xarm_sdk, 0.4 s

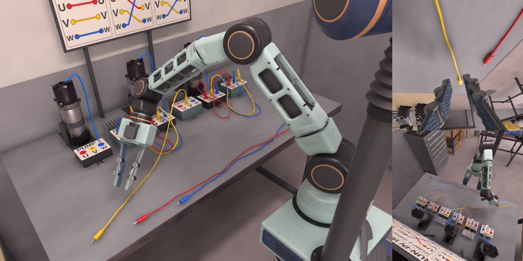R 457 364 90, -26 59 -76, -87 -49 -8, 25. Base. Camera -204 596 715, 65 -51 -56, -63 -77 -4
arm.set_servo_cartesian([457.4, 364.0, 90.1, -174.1, 40.2, -56.9])
arm.set_gripper_position(155)
base.move(0.0, 0.0, 0.0)

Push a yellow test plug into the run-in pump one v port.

arm.set_servo_cartesian([428.6, 429.4, 53.1, -178.5, 47.5, -63.9])
base.move(0.0, 0.2, 0.0)
